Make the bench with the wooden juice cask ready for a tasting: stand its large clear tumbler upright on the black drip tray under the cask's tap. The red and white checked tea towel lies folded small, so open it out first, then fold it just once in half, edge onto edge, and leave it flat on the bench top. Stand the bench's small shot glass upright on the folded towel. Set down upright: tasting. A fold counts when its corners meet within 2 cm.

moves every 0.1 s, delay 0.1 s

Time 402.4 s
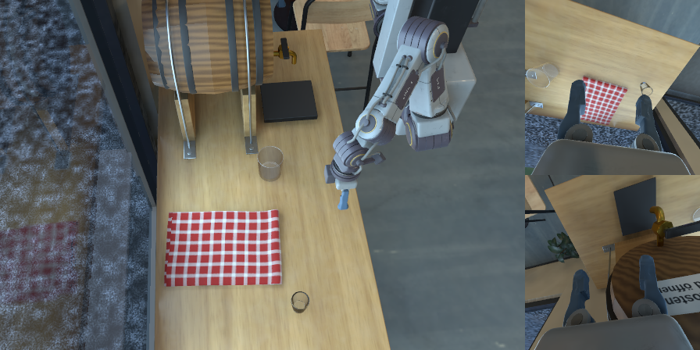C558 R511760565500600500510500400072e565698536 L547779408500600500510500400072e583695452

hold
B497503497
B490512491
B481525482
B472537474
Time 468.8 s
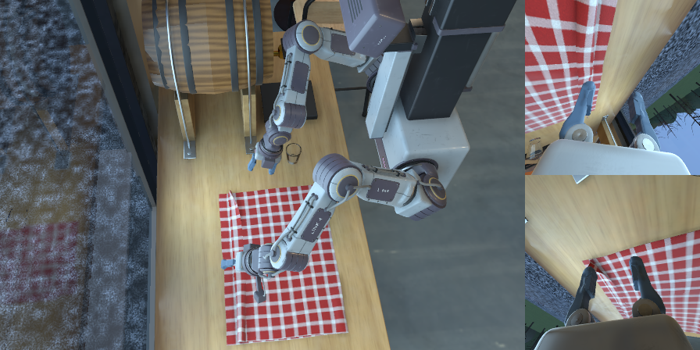C558 R496828453472596496596528497046e525745504 L481824381448582525415448492047e540739395

R456517462502492525500e504523455 L502510575514508506500
R461514467502493522500e505522461 L502509566512507506500
R469511473502494518500 L502507554510506505500
R480507482501496512500 L502504535
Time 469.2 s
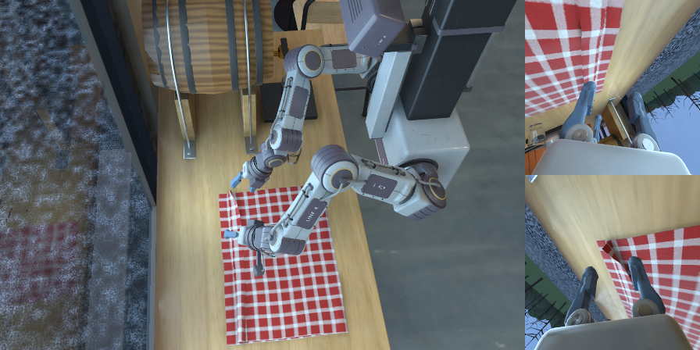C558 R483833442450587496586550506045e526752491 L481827403446574540418444492046e539740401

R489504490
hold
hold
hold
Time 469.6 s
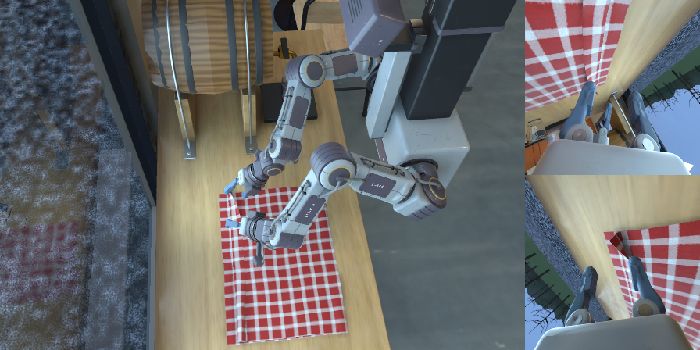C558 R479834439444582495582557508045e527755485 L482828410445571544419443492046e538741403

hold
R497509502500500501500
R495518504
R492523504
R490522504499500501500
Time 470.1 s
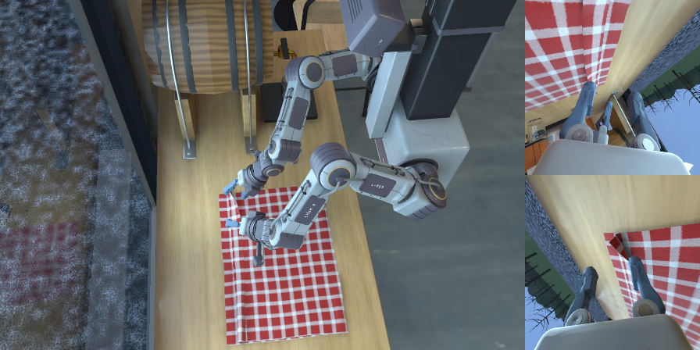C558 R478836439443582494582557508045e527757485 L482828410446571545419443492046e538741403

R488516502
R485510501
R484505499
R483502499
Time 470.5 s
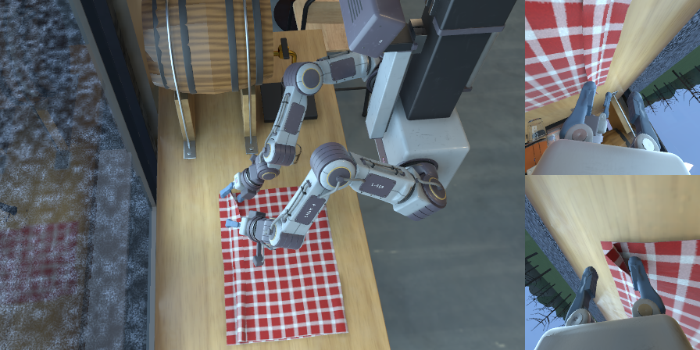C558 R475842440443582494581558508045e526761485 L482828410446571545419443492046e538741403

R483499498
R483498498
R483497498
R483497498
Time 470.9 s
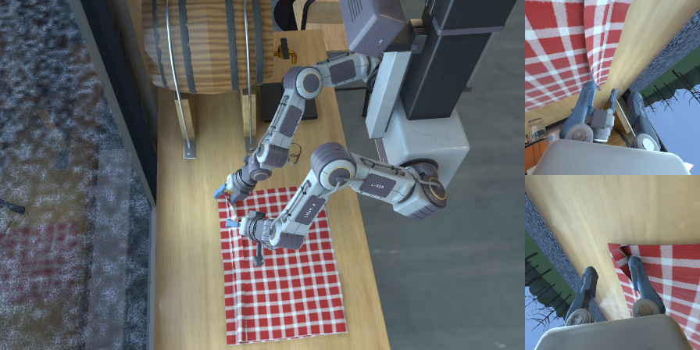C558 R470842439443582494581558508045e526764483 L482828410445571545419443492046e538741403

R483498498
R484500499
R488500499
hold
